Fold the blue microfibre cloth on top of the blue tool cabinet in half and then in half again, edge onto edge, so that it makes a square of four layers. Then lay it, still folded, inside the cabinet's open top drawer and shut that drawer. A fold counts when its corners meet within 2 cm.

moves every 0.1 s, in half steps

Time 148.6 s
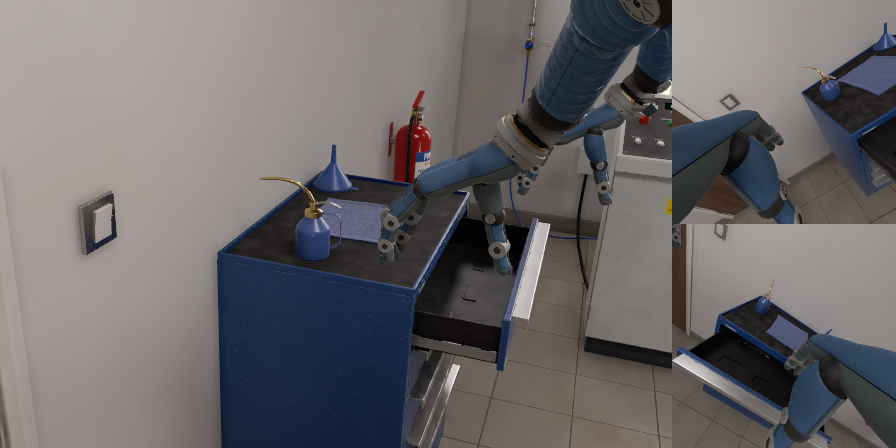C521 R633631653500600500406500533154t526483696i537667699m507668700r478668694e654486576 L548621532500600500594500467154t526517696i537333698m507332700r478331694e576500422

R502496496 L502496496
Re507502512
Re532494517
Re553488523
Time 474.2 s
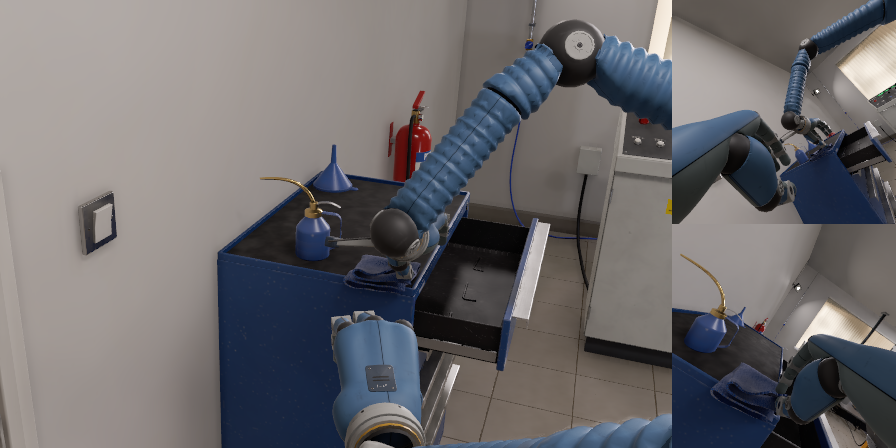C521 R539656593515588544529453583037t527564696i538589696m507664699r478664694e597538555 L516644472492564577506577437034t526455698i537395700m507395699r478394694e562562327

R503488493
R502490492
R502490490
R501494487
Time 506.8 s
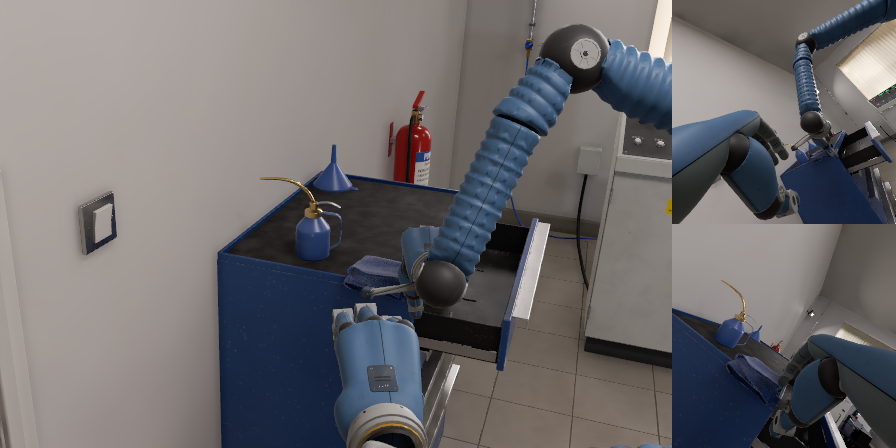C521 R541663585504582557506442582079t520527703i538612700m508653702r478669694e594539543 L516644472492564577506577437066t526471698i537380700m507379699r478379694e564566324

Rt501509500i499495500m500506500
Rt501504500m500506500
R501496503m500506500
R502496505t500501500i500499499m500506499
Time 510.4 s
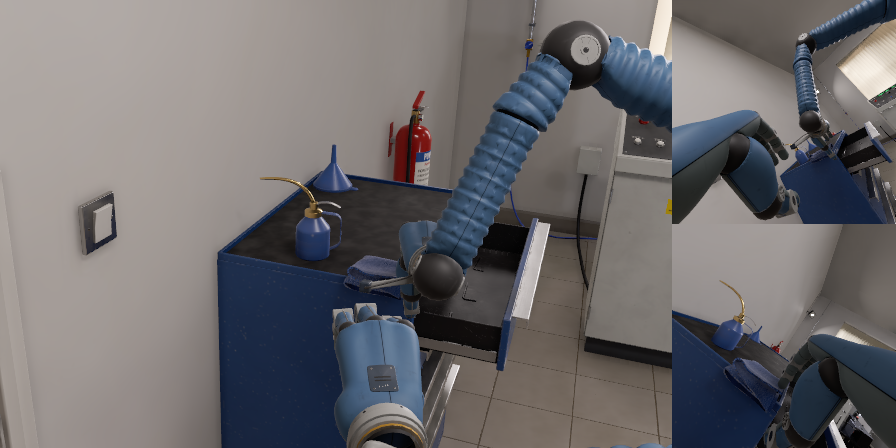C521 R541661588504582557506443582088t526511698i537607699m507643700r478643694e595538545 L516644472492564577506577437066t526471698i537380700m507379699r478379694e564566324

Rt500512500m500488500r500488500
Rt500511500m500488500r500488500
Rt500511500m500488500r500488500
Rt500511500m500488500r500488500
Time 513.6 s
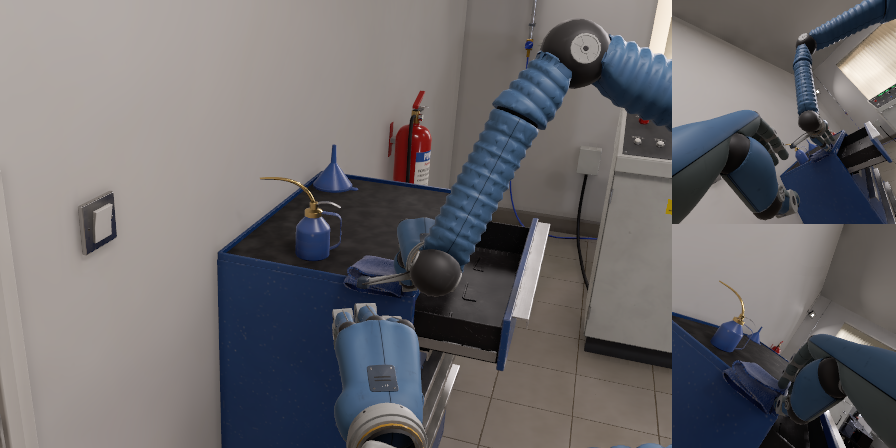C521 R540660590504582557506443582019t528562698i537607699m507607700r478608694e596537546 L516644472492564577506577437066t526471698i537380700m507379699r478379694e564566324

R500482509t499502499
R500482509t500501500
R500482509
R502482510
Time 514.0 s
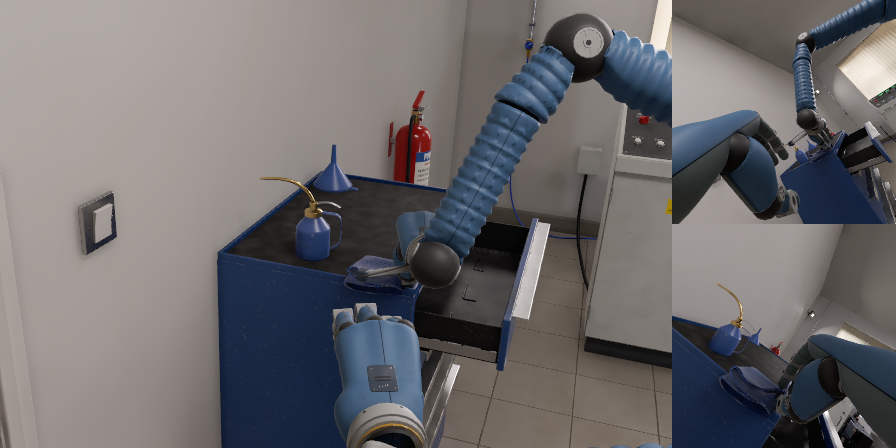C521 R539657592504582557506443582018t528563697i537607699m507607700r478608694e597535547 L516644472492563577506577437066t526471698i537380700m507379699r478379694e564566324

R502484510t500499500
R499486513
R496488514
hold
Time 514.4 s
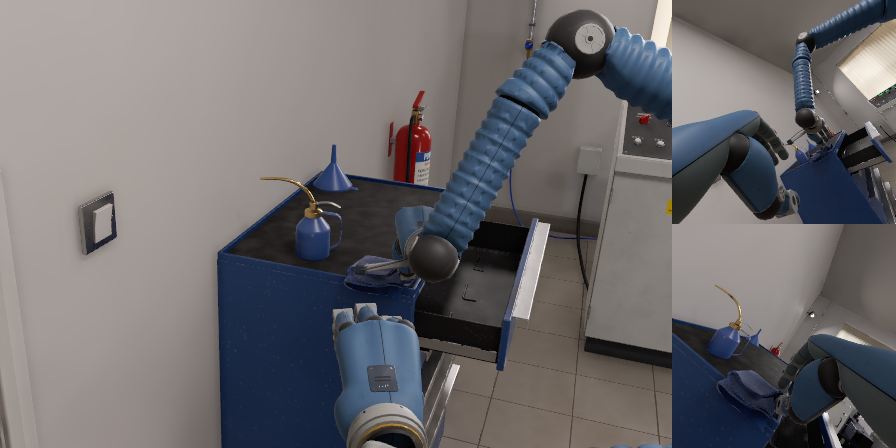C521 R538656593504582557506443582019t528563697i537607699m507607700r478608694e597534548 L516644472492564577506577437066t526471698i537380700m507379699r478379694e564566324

hold
R504496502
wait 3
Ri501497500
Ri501494499
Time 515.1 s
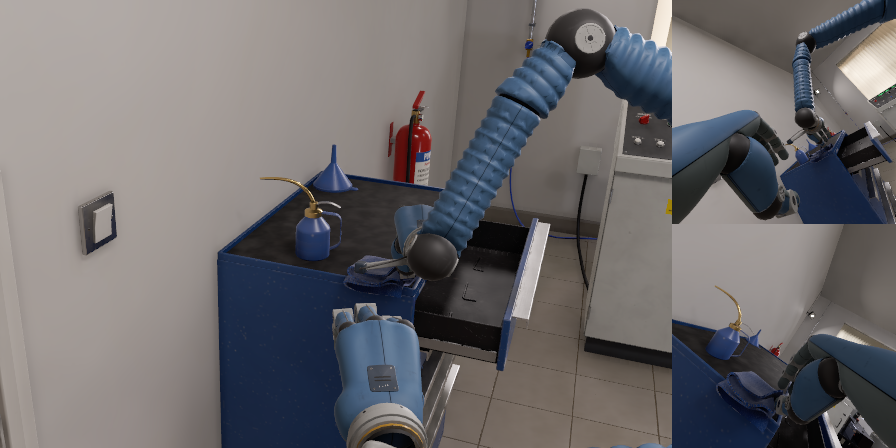C521 R538655594504582557506443582018t528563697i537605699m507607700r478608694e597533548 L516644472492564577506577437066t526471698i537380700m507379699r478379694e564566324

hold
Ri501494498
Ri501494498
Ri500494498
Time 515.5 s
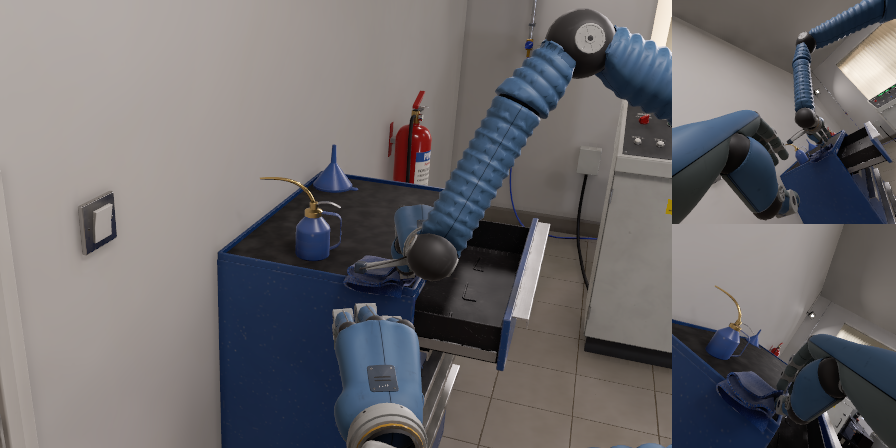C521 R538655594504582557506443582014t528563697i538597697m507607700r478608694e597533548 L516644472492564577506577437066t526471698i537380700m507379699r478379694e564566324

Ri500494498
Ri500494498
Ri500495498
Ri499495498
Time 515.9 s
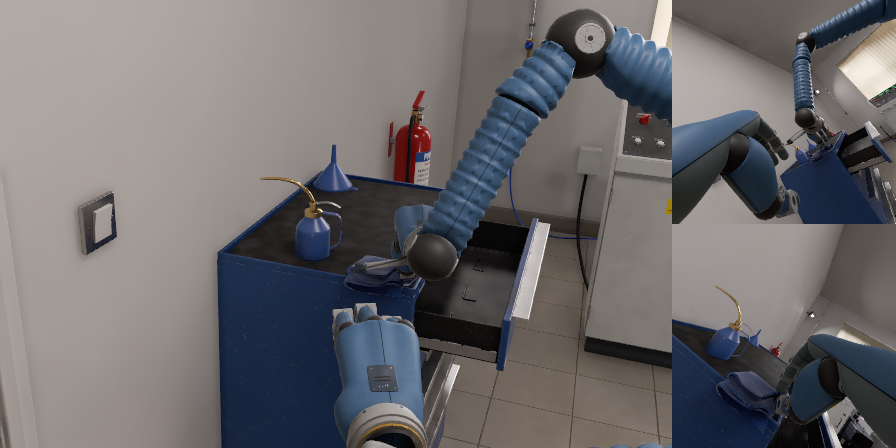C521 R538655594504582557506443582010t528562697i538590694m507607700r478608694e597533548 L516644472492564577506577437066t526471698i537380700m507379699r478379694e564566324

Ri499495498
Ri499495498
Ri500495498
R504496502i500495498
R506490501i500495498
R510484498i500495498
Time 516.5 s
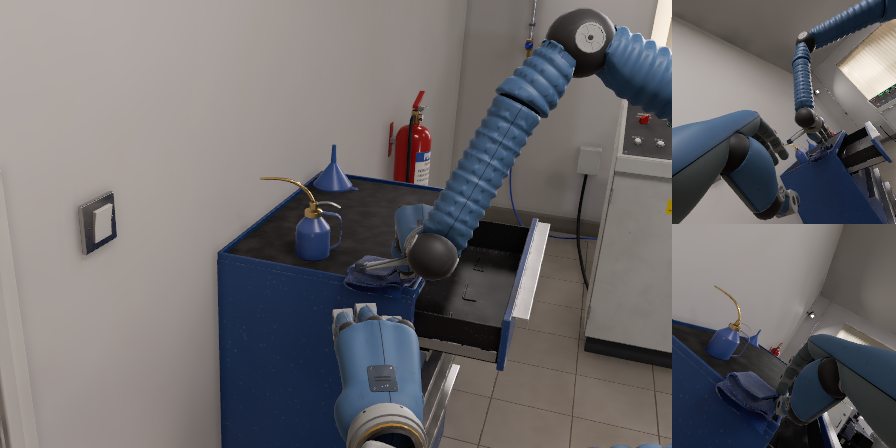C521 R539655594504582557506442582010t528561698i538586693m507607700r478608694e598533548 L516644472492564577506577437066t526471698i537380700m507379699r478379694e564566324

R509478500i500495498
R506476501
R501474503t501502500i499495498
R496474503
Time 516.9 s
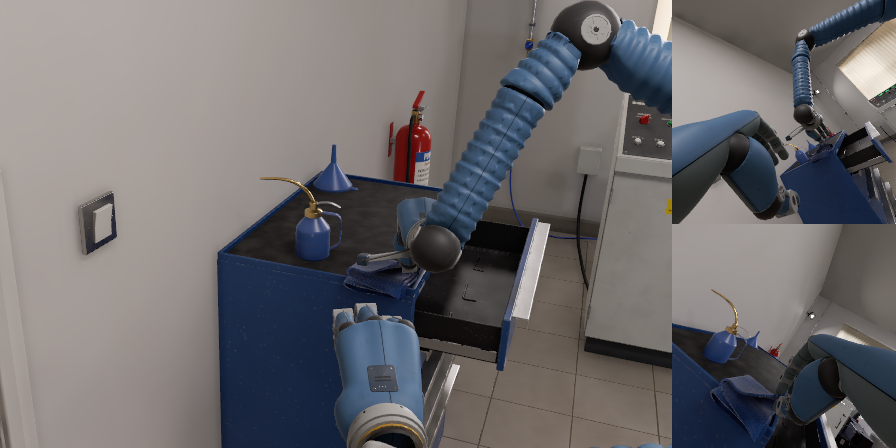C521 R539651593504582557506443582010t527560698i537584692m507607700r478608694e599530548 L516644472492563577506577437066t526471698i537380700m507379699r478379694e564566324

R496480503i499495498
Rt501502500i500495498
hold
Ri500495498
Ri500495497
hold
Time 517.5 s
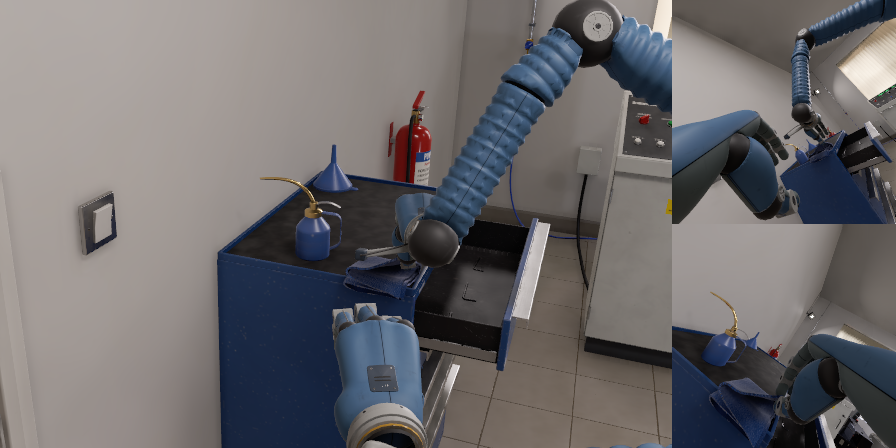C521 R538649594504582557506442582010t527558699i537582691m507607700r478608694e600529548 L516644472492564577506577437066t526471698i537380700m507379699r478379694e564566324

Ri499495497
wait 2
Lt503498500i500496500m500499500
Lt538480499i501476500m500486504r500495500
Lt574447483i504438489m500459505r499476502
Lt579416456i508409464m500407485r495429490
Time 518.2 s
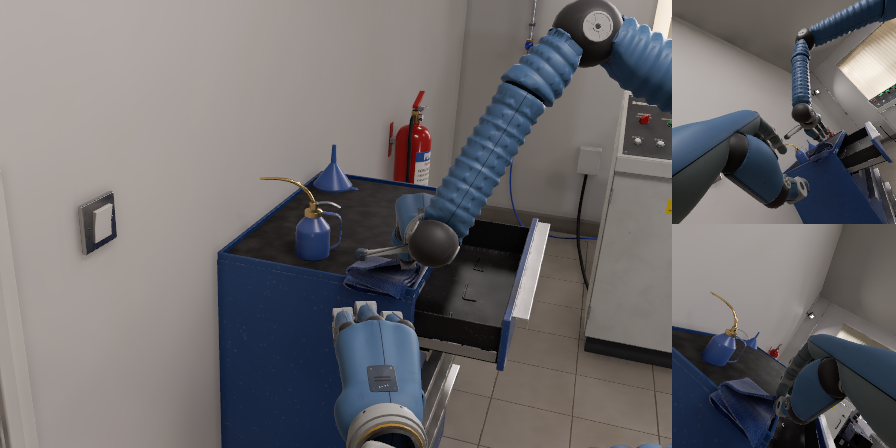C521 R538649594504582557506442582010t527558699i537582691m507607700r478608694e600529548 L516644472492563577506577437070t569451696i538349699m507361704r478370695e563566324

Lt540401434i508422455m501406470r493407469
Lt490414437i505460470m501430462r493427463
L503498499t477450463i502486486
Lt489483487i501498497m500490491r499490490
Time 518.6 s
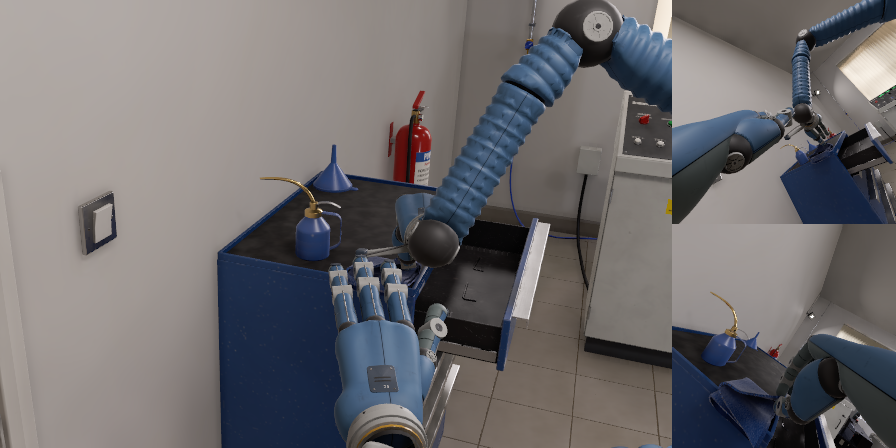C521 R538649594504582557506443582010t527558699i537582691m507607700r478608694e600529548 L516644472492563577506578437048t600340621i546273657m508260668r470274661e564566324

Lt496503506i502509509m500524518r500506506
Lt491516520i504520519m501612533r504568534
Lt476526526i503540530m501666480r509645508
Lt457527522i500538526m502633419r511650434
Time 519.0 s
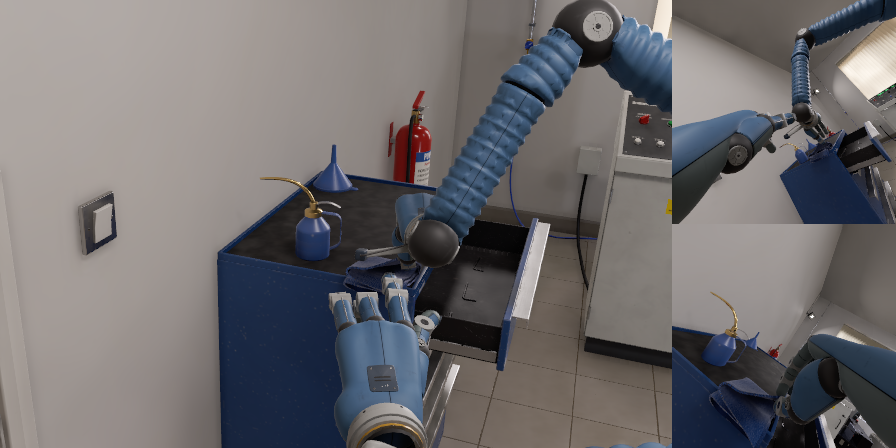C521 R538649594504582557506443582010t527558699i537582691m507607700r478608694e600529548 L516644472492564576506577436000t597359641i550295677m509378695r474354693e564565324

Lt458515510i500527516m501558410r508587407
Lt469506500i500513506
Lt487508493i501506502
Lt503510497m500500496r500498492
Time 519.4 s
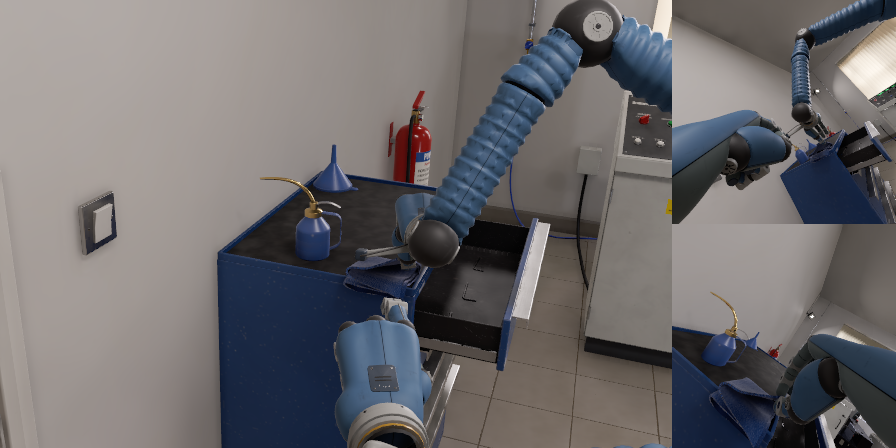C521 R538649594504582557506442582010t527558699i537582691m507607700r478608694e600529548 L516644472492564577506577437000t556371651i550324693m510436605r482441600e564566324

L503500508t501505500
L505508527502502496500r500499496
L507520552504502495500t499502500
R504498502 L508534581506502492500
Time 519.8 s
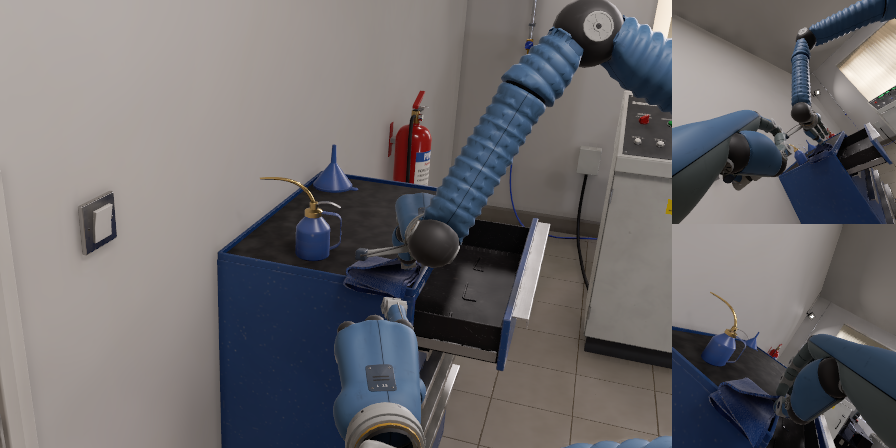C521 R538649594504582557506442582010t527558699i537582691m507607700r478608694e600529548 L516645476494563578507578437000t556376651i550324693m510436604r482440595e561567327

L506544600509502491500e435558591
L509548614510502489500e436568600
L509550617510500489500
L509550617510500489500
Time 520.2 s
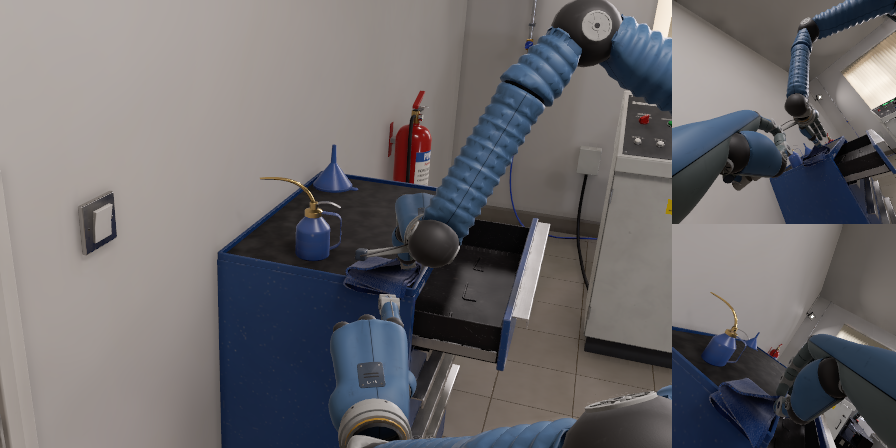C521 R538649594504582557506443582010t527558699i537582691m507607700r478608694e599529548 L517654495500559581511580441000t556376651i550324693m510436604r482440595e550576343

L510550615511500490500
L509548617511500490500e461584616
L511550618511498490500e470588616
L509550619510498489500e478588613
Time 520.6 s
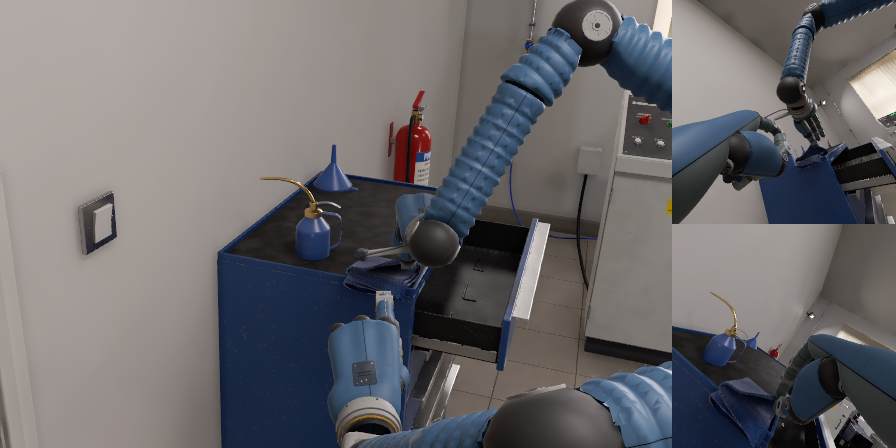C521 R538649594504582557506442582010t527558699i537582691m507607700r478608694e599529548 L519663515507554584516583446000t556376651i550324693m510436604r482440595e543588363

L509550619510498489500
L509552619510500489500
L510550620510500489500
L510548620509498491500e511586629
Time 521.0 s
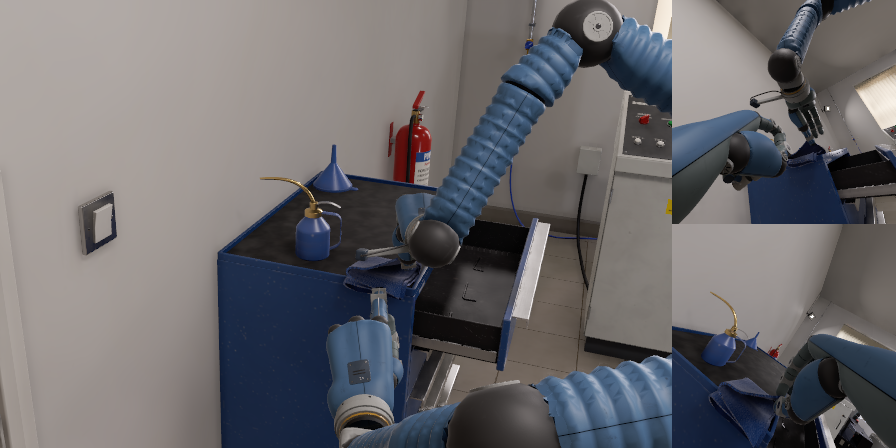C521 R538649594504582557506442582010t527558699i537582691m507607700r478608694e600529548 L521672536513547587522584451000t556376651i550324693m510436604r482440595e541601384

L512546616508498493500e520584622
L513536605505496494500e524574610
L513528594504496495500e526558596
L515518582
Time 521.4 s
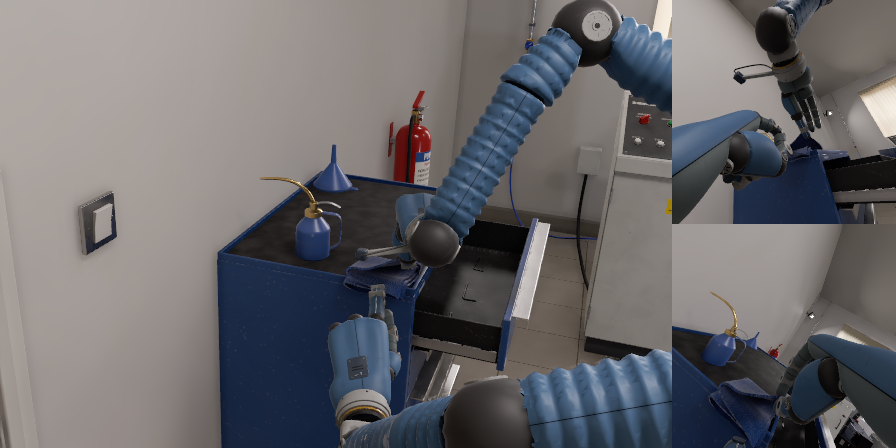C521 R538649594504582557506443582010t527558699i537582691m507607700r478608694e600529548 L523679555516543589526585454000t556376651i550324693m510436604r482440595e545613404

L516512574501496498500
L516506569
L515502567500496500500
L516502560
